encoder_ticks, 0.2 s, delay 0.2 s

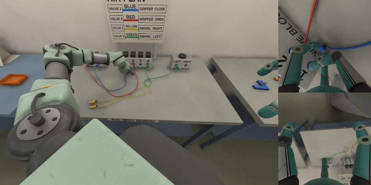R joints 123 31 -76 106 -106 139 122, 363 -121 385, 0 0 -100, 0 100 0, 142, tips 0 -82 147, 71 41 147, -71 41 147. L joints 85 69 -107 91 -141 57 -130, 573 529 14, 52 23 -83, -75 -35 -56, 33, tips 0 -28 103, 18 -13 146, -20 -11 147. Torso joints 310. Base. Head 36 49. Camera 87 48 541, 52 39 -76, 59 -80 0
3442,2396,1178,3254,841,3629,3438,142,0,-82,147,71,41,147,-71,41,147,3017,2832,835,3084,449,2694,570,33,0,-28,103,18,-13,146,-20,-11,147,310,0,0,2048,2463,2609

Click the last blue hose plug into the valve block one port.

3442,2395,1177,3254,841,3629,3437,142,0,-82,147,71,41,147,-71,41,147,3016,2826,833,3078,450,2697,569,33,0,-28,103,20,-11,146,-20,-12,147,310,0,0,2048,2463,2609
